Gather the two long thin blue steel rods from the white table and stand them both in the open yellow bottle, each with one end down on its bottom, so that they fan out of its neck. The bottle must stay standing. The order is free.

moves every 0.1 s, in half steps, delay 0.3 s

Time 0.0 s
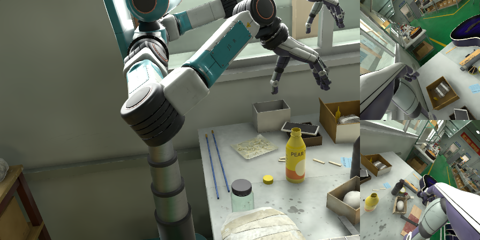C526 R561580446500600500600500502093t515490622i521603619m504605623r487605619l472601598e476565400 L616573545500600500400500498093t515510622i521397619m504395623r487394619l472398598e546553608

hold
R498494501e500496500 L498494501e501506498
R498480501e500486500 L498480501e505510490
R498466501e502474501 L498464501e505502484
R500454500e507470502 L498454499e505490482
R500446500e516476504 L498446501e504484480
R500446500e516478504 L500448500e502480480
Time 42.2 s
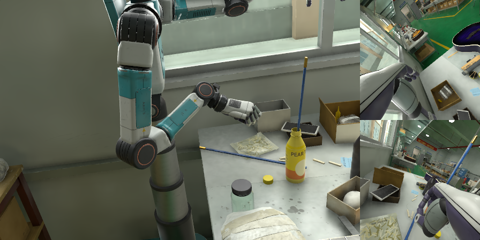C526 R546645524540590516585470456000t517543605i520551601m507533577r492530569l483530561e448626469 L615550545500600500400500498093t515510622i521397619m504395623r487394619l472398598e547548598

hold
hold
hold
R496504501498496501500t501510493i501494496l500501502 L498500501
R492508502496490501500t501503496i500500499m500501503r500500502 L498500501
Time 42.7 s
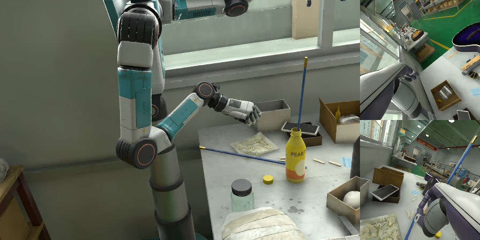C526 R547645524540590516585470456000t517543605i520551601m507533577r492530569l483530561e448626469 L615550545500600500400500498093t515510622i521397619m504395623r487394619l472398598e547548598

R493508504493482504500t500494498i498509502m500501505r499501506l500500502
R495508506491474505500t500488500i498513504m499503509r499501507l500501508
R495510506489470505500t500489500i498512504m500501503r499501506
R495512506488468508500m500501503r500501503l500501503
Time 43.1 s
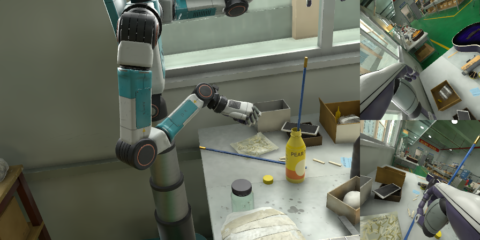C526 R546647524538591516587470462000t517542605i520552601m507533579r492530570l482531562e448626468 L615550545500600500400500498093t515510622i521397619m504395623r487394619l472398598e547548598

R492514507488466508500m500501502r500501501l500501502e535488451
R490518507490466507500l500501502e537486451
R490522509490466507500
R486526510488466508500
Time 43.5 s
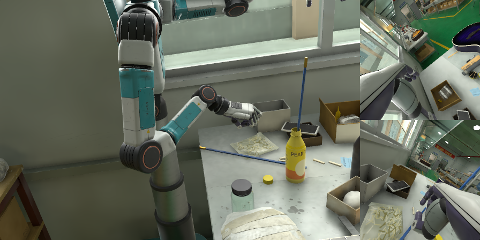C526 R544649526530594516595473486004t517531604i518565605m507535584r491531578l482532568e453624459 L615550545500600500400500498093t515510622i521397619m504395623r487394619l472398598e547548598

R485530511487466506500
R483532512487466506500
R479534513488466508500
R477536513490466507500
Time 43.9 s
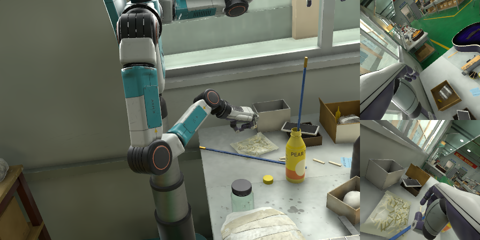C526 R541655528520597514597478513005t517531604i518565605m506536586r491532578l482532570e461621450 L615550545500600500400500498093t515510622i521397619m504395623r487394619l472398598e547548598

R477536513490466507500
R475538514488466508500
R473536515488466508500
R471536515488466508500
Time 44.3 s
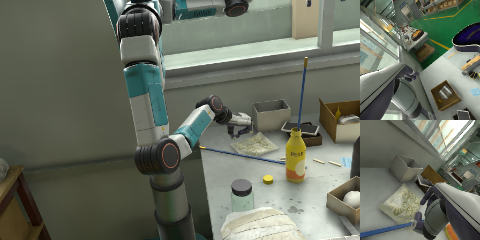C526 R536663531512599509590485540005t517531604i518565605m506536586r491532578l482532570e467619445 L615550545500600500400500498093t515510622i521397619m504395623r487394619l472398598e547548598

R471532515488466508500e538490495
R471530513490468507500e539490496
R474526510489470505500
R476518510489472505500
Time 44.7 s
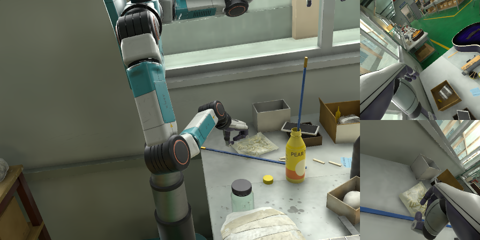C526 R530672534505600501577495563005t517531604i518565605m506536586r491532578l482532570e474617443 L615550545500600500400500498093t515510622i521397619m504395623r487394619l472398598e547548598

R478512509491476505500
R483508507495482506500
R489512504497490503500
R490514503
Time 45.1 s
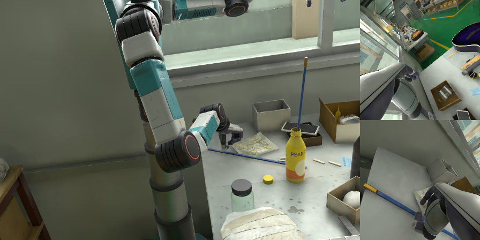C526 R524677536502600493561504579005t517531604i518565605m506536586r491532578l482532570e481615443 L615550544500600500400500499093t515510622i521397619m504395623r487394619l472398598e547548598

R492508502
R496502501
hold
hold
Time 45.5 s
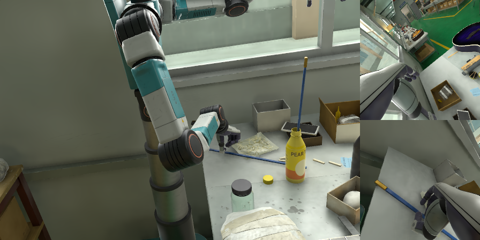C526 R522679537501600491556507583005t517531604i518565605m506536586r491532578l482532570e483615443 L616550545500600500400500498093t515510622i521397619m504395623r487394619l472398598e547548598

hold
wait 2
R500502500
R499506498
R498508499
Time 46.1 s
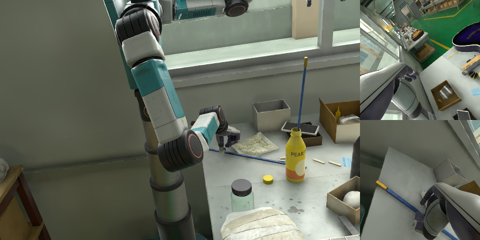C526 R522680537501600491556507583005t517531604i518565605m506536586r491532578l482532570e483615444 L616550545500600500400500498093t515510622i521397619m504395623r487394619l472398598e547548598

R498510499
R499510498
R499510498
R498510501
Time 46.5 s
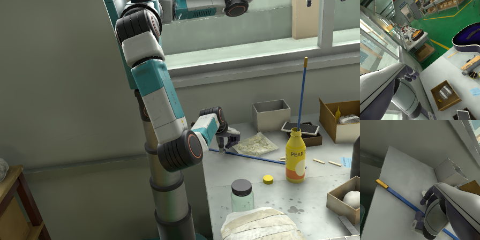C526 R522681536501600491556507583005t517531604i518565605m506536586r491532578l482532570e483616444 L615550545500600500400500498093t515510622i521397619m504395623r487394619l472398598e547548598

R498510501
R500510500
R500510500
R500498500
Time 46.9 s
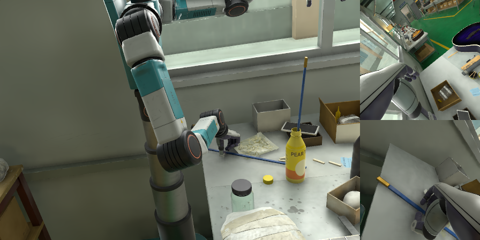C526 R522684536501600491556507583005t517531604i518565605m506536586r491532578l482532570e482616444 L615550545500600500400500498093t515510622i521397619m504395623r487394619l472398598e547548598

Ri499502502
R499500498
Ri500501500
R499500498
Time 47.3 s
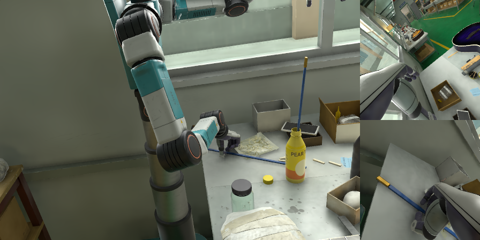C526 R522684537501600491556507583005t517531604i518564604m506536586r491532578l482532570e482616444 L615550545500600500400500498093t515510622i521397619m504395623r487394619l472398598e547548598

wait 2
Rt501501500i500499501
Rt500505500i500496500
Ri500496500
Ri501495499
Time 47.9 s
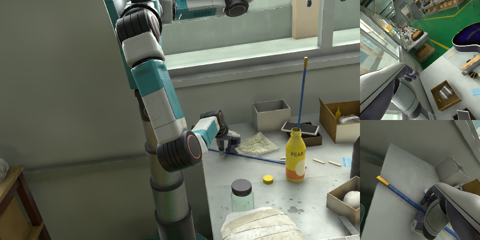C526 R522684536501600491556507583005t517531604i518565605m506536586r491532578l482532570e482616444 L616550545500600500400500498093t515510622i521397619m504395623r487394619l472398598e547548598

Ri501495499
Rt500501500i500495499
Rt500502500i500495499
Rt501503500i501495499
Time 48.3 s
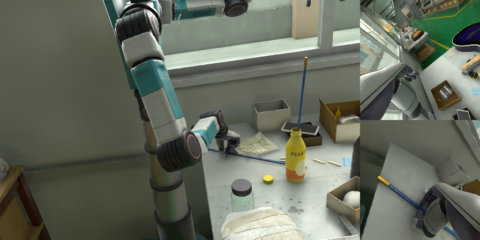C526 R522684536501600491556507583000t517535604i519560604m506536586r491532578l482532570e482616444 L615550545500600500400500498093t515510622i521397619m504395623r487394619l472398598e547548598

R500502500t500500499i500499499r500499499
R500504500t501503497i501497497m500499498r500499497l501500499
R498506499t501506496i501495496m500498496r500499496l501499496
Rm500498496r500499496l502499496
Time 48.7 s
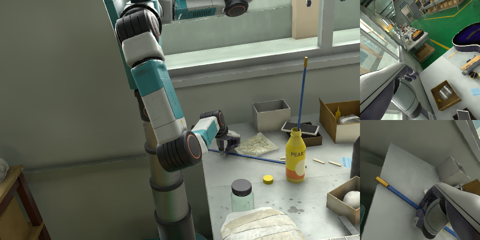C526 R522684536501600491556507583000t517536605i519556604m506536586r491532578l482532570e482616444 L615550545500600500400500498093t515510622i521397619m504395623r487394619l472398598e547548598

R499504498m500498496r500499496l502499496
Rm500498496r500499496l502500496
Ri501494497m500499496r500499496l501499496
Rm500499496r500499496l501499496
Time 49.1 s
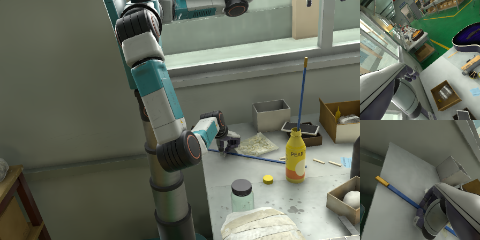C526 R522685536501600491556507583000t518538603i519556603m506534583r491531575l483531566e482616444 L615550545500600500400500498093t515510622i521397619m504395623r487394619l472398598e547548598

Rm500499496r500499496l500499496
Rm500499496r500499496
Rm500499496r500499496
Rm500499496r500500496l500501499
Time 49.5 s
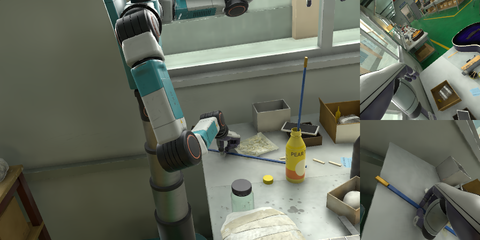C526 R522685536501600491556507583000t518538603i519556603m507533578r491530571l484530561e482616444 L615550545500600500400500498093t515510622i521397619m504395623r487394619l472398598e547548598

Rm500500496r500500496
hold
R498498501m500501498r500500496
R496496501
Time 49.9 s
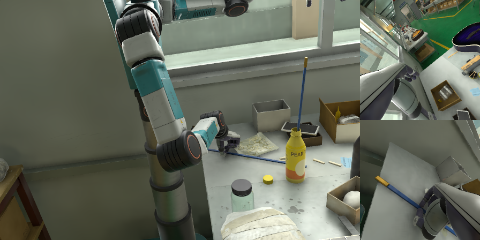C526 R522685536501600491556507583000t518538603i519556603m507532573r492529567l483530558e482616444 L615550545500600500400500498093t515510622i521397619m504395623r487394619l472398598e547548598

R493494504
R484494509t500503498i501496498
R474494516
R465496521t500504497i501496498
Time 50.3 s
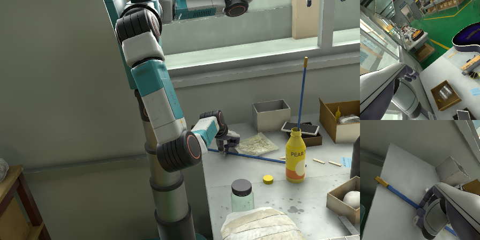C526 R521684536501600491556507583000t518538604i519555602m507532570r492529565l483531557e482616444 L615550545500600500400500498093t515510622i521397619m504395623r487394619l472398598e547548598

R458496526t500507496i501493497
R454496527
R452500527
R456500526
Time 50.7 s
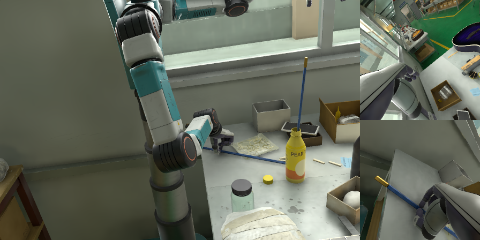C526 R515683540501600491556507583000t518538604i520554602m507533570r492529565l483531557e479618446 L615550545500600500400500498093t515510622i521397619m504395623r487394619l472398598e547548598

R461500522
R468500518
R477502515
R485504511
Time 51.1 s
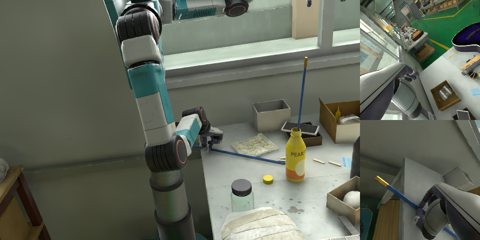C526 R505683546501600491556507582000t518538605i520554603m507533570r492529565l483531557e472621450 L615550545500600500400500499093t515510622i521397619m504395623r487394619l472398598e547548598

R489504505t500508494i501494496l501500500
R494502502
hold
hold
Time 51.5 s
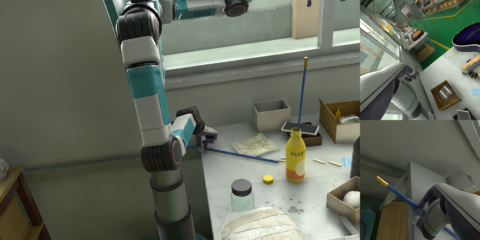C526 R501684549501600491556507583000t518538605i520554603m507533570r492529565l483531557e469622453 L616550545500600500400500498093t515510622i521397619m504395623r487394619l472398598e547548598

Rt500505497i501497498r500500499
Rt500501500i500499500r500500499l500500501
Rt500499500i500501500r499500500l500500501
Rr499500500l500500501
Rt500498500r500500499l501500500
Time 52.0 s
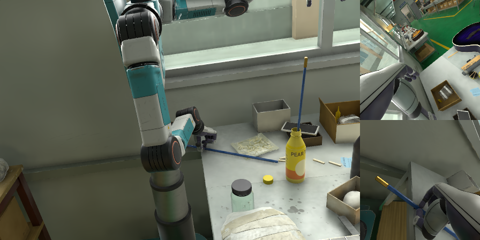C526 R500684549501600491556507583000t518538605i520554603m507533570r492529564l483531556e469622453 L616550545500600500400500498093t515510622i521397619m504395623r487394619l472398598e547548598

Ri500502501r500500499l501500500
Rt500495501i499505501
Rt500493499i498511502m500502505r500501504l500501504
Rt500493501i498511502m500501510r500501506l500500505
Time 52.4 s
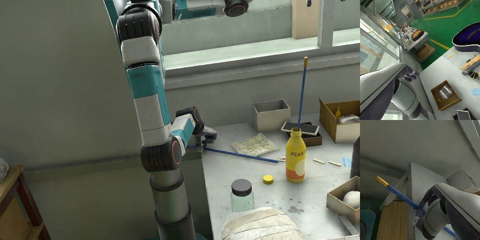C526 R500684549501600491556507583000t518536605i520555603m507533570r492529565l483531556e469622453 L616550545500600500400500498093t515510622i521397619m504395623r487394619l472398598e547548598

Rt500497499i499506501m500501506l500501510
Rm499502509r500500506l500499508
Rt500501499m499502507r500500505l500501507
Rm500502507r500501503l500501506
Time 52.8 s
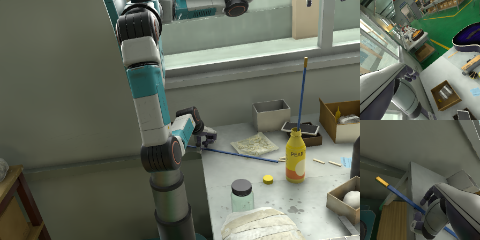C526 R500684549501600491556507583006t518529605i518565605m507534577r492529569l483531560e469622453 L616550545500600500400500498093t515510622i521397619m504395623r487394619l472398598e547548598

Rm500501503r500501502l500502504
R500496500m500501502r499501502
R503488497l500501502
R512480492
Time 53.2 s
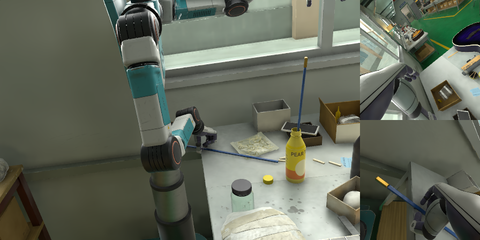C526 R500684549501600491556507583006t518529604i518566605m506536585r492530576l482531568e469622453 L616550545500600500400500498093t515510622i521397619m504395623r487394619l472398598e547548598

R528480481499498498500i500499500m500500501
R542486473497496497500
R547494471496496495500e539484476
R546498471496494495500e537484478
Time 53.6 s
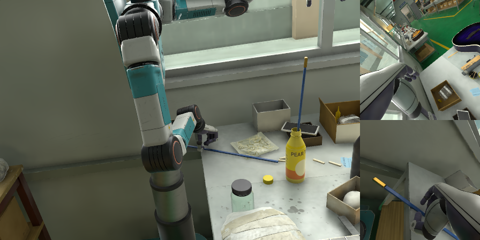C526 R502681548501600491556507583007t518530604i518566605m506536586r491531578l482532570e469622452 L615550545500600500400500498093t515510622i521397619m504395623r487394619l472398598e547548598

R538500474496494495500
R528500481499496496500
R521502487499498498500
R516502491
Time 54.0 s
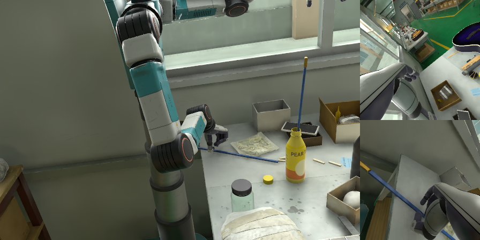C526 R512680541505599489552507585006t518530604i518565605m506536587r491531578l482532570e477619447 L615550545500600500400500498093t515510622i521397619m504395623r487394619l472398598e547548598

R509500495499500498500
hold
hold
hold
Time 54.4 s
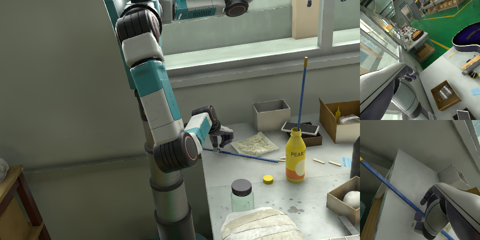C526 R517680538506599488551507585006t518530604i518565605m506536587r491531578l482532570e479617445 L616550545500600500400500498093t515510622i521397619m504395623r487394619l472398598e547548598

hold
hold
R496500501
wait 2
R498500501
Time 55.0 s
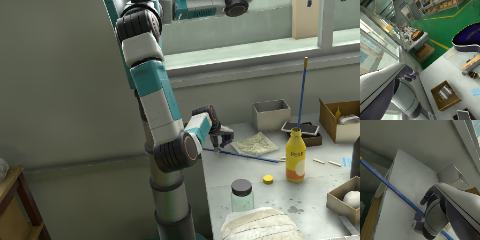C526 R517680538507599488552507585006t518530604i518565605m506536587r491531578l482532570e479617445 L616550545500600500400500499093t515510622i521397619m504395623r487394619l472398598e547548598

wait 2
R500502500
R502506501500498500500
R502510501
R502510501
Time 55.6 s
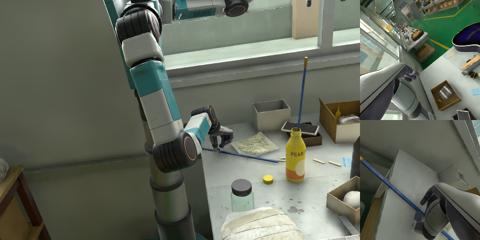C526 R516681539507599488551507585006t518530604i518565605m506536587r491531578l482532570e479617445 L615550545500600500400500498093t515510622i521397619m504395623r487394619l472398598e547548598

R501508502
R499508502
R498510501
R500510500
